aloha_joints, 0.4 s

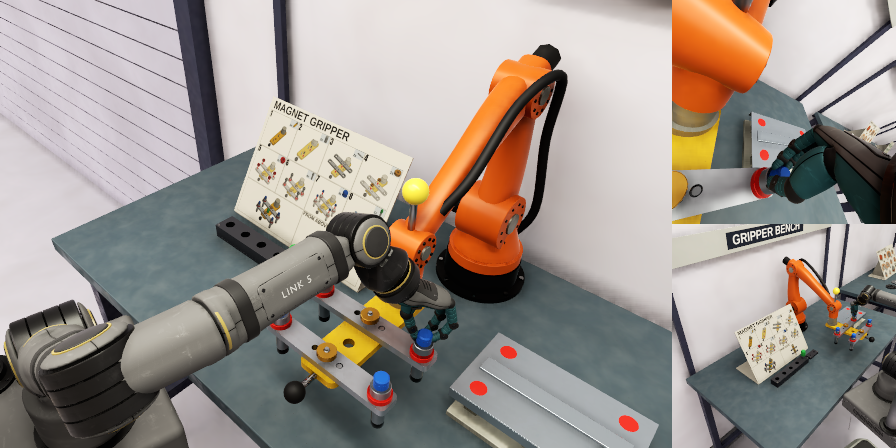R joints -92 -57 -85 96 -82 62 43, 510 -236 195, 0 -1 -100, 88 -47 0, 10, tips 13 27 104, 18 45 104, 4 53 104. Torso joints 555. Base. Camera 105 -602 782, 45 67 -60, 83 -55 1
[-1.598, -0.998, -1.491, 1.674, -1.423, 1.082, 0.748, 0.12, 0.013, 0.027, 0.104, 0.018, 0.045, 0.104, 0.004, 0.053, 0.104, 0.555, 0.000, 0.000, 0.000]

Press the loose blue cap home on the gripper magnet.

[-1.596, -1.000, -1.496, 1.682, -1.428, 1.074, 0.753, 0.00, 0.016, 0.046, 0.096, 0.017, 0.040, 0.102, 0.004, 0.041, 0.099, 0.555, 0.000, 0.000, 0.000]
